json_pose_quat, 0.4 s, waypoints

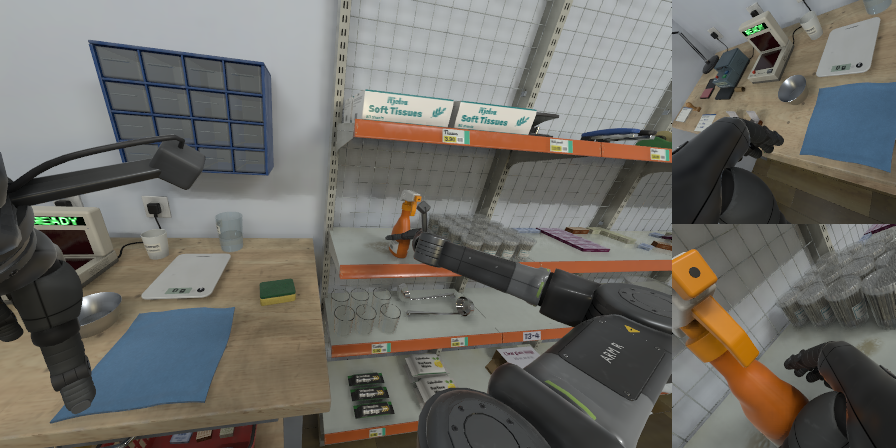R 303 -771 144, 83 -38 -40, -41 -91 0, 96, tips 15 -13 123, 21 106 124, 4 107 125, -13 107 122, -27 102 103. L 364 -57 255, 0 0 -100, -100 0 0, 96, tips 15 12 123, 21 -106 124, 4 -106 125, -13 -107 122, -28 -104 102. Camera 99 -79 453, 52 -76 -39, -80 -59 8
{"right": {"position": [0.303, -0.771, 0.144], "rotation": [0.115, 0.819, -0.178, 0.533], "gripper": 0.096, "thumb": [0.015, -0.013, 0.123], "index": [0.021, 0.106, 0.124], "middle": [0.004, 0.107, 0.125], "ring": [-0.013, 0.107, 0.122], "little": [-0.027, 0.102, 0.103]}, "left": {"position": [0.364, -0.057, 0.255], "rotation": [0.001, -0.707, 0.707, 0.001], "gripper": 0.096, "thumb": [0.015, 0.012, 0.123], "index": [0.021, -0.106, 0.124], "middle": [0.004, -0.106, 0.125], "ring": [-0.013, -0.107, 0.122], "little": [-0.028, -0.104, 0.102]}}

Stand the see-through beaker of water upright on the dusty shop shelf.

{"right": {"position": [0.244, -0.735, 0.152], "rotation": [0.112, 0.820, -0.173, 0.534], "thumb": [0.015, -0.012, 0.123], "middle": [0.004, 0.106, 0.126], "ring": [-0.013, 0.106, 0.122], "little": [-0.028, 0.104, 0.102]}, "left": {"rotation": [0.001, -0.708, 0.707, 0.001]}}
